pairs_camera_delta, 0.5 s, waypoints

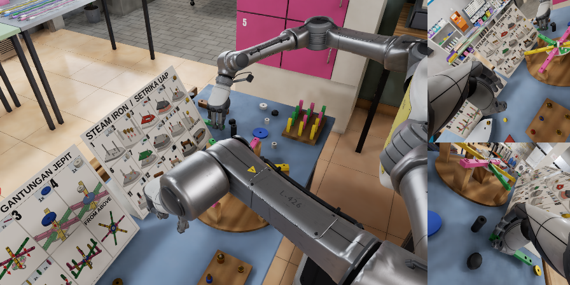R 25 -67 1256, 0 78 62, -44 56 -71, 10, tips 16 35 134, 25 61 135, 7 61 135, -11 45 61. L -79 154 679, 2 75 66, 61 51 -61, 32, tips 15 -27 134, 25 -75 135, 7 -75 135, -11 -44 71. Base. Camera 804, -2 -76 -66

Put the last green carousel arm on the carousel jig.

R: position x=+5 y=-48 z=-46 grip=-10 thumb thumb_x=+2 thumb_y=+34 thumb_z=-15 index index_x=-2 index_y=-16 index_z=-7 middle middle_x=-1 middle_y=-14 middle_z=-8 ring ring_x=+0 ring_y=+1 ring_z=-1 | L: position x=+0 y=+0 z=+0 rotation rx=+0.0 ry=-0.1 rz=+0.1 grip=-1 thumb thumb_x=+0 thumb_y=+1 thumb_z=+0 index index_x=+0 index_y=+1 index_z=+0 middle middle_x=+0 middle_y=+0 middle_z=+0 ring ring_x=+0 ring_y=+0 ring_z=+0 | base forward=+0 left=+0 turn_left=+0.0
